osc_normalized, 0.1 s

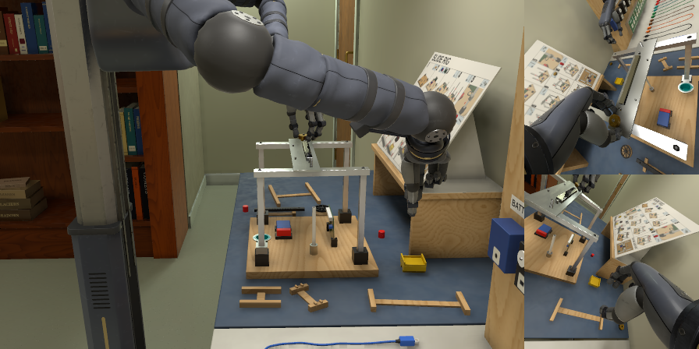R 529 -262 1034, 4 13 -99, 31 94 14, 44, tips 15 18 124, 24 76 125, 6 76 125, -10 40 66, -21 39 60. L 368 106 1075, 0 0 -100, -70 71 0, 31, tips 15 -23 125, 24 -70 125, 6 -70 125, -10 -40 64, -22 -39 58. Base. Camera 251 -1112 1362, 1 95 -30, 100 -2 -2

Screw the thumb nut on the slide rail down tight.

[0.000, 0.000, 0.000, 0.000, 0.000, 0.000, 0.09, 0.000, 0.000, 0.000, 0.000, 0.000, 0.000, 0.000, 0.000, 0.000, 0.000, 0.000, 0.000, 0.000, 0.000, 0.000, -0.002, 0.002, 0.005, 0.000, 0.000, 0.083, 0.35, 0.000, 0.000, 0.000, 0.000, 0.000, 0.000, 0.000, 0.000, 0.000, 0.000, -0.001, 0.008, 0.000, 0.000, 0.000, 0.000, 0.000, 0.000]
